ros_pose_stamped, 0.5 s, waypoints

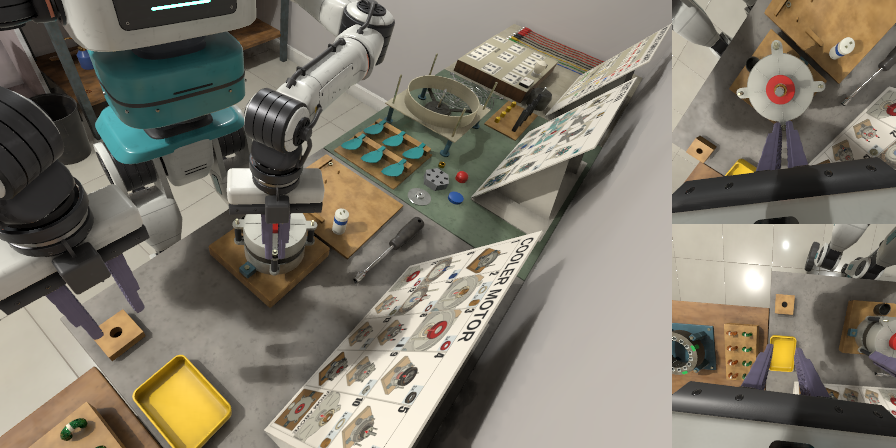R 522 -287 200, 0 0 -100, -13 99 0, 39. L 502 -44 122, 0 0 -100, 51 86 0, 9. Base. Camera 815 -254 654, -43 48 -76, 62 77 13
right_pose: {position: {x: 0.5217, y: -0.2872, z: 0.2000}, orientation: {x: -0.065, y: 0.998, z: 0.001, w: 0.001}}
right_gripper: {position: 0.0395}
left_pose: {position: {x: 0.5019, y: -0.0445, z: 0.1218}, orientation: {x: 0.262, y: 0.965, z: -0.001, w: 0.002}}
left_gripper: {position: 0.0092}
base: {forward: 0.0000, left: 0.0000, turn_left: 0.000}

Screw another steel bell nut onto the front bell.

right_pose: {position: {x: 0.5214, y: -0.2870, z: 0.2001}, orientation: {x: -0.070, y: 0.998, z: -0.002, w: 0.001}}
left_pose: {position: {x: 0.5011, y: -0.0436, z: 0.1226}, orientation: {x: 0.746, y: 0.666, z: -0.001, w: 0.001}}
left_gripper: {position: 0.0002}
base: {forward: -0.0002, left: 0.0001, turn_left: 0.000}
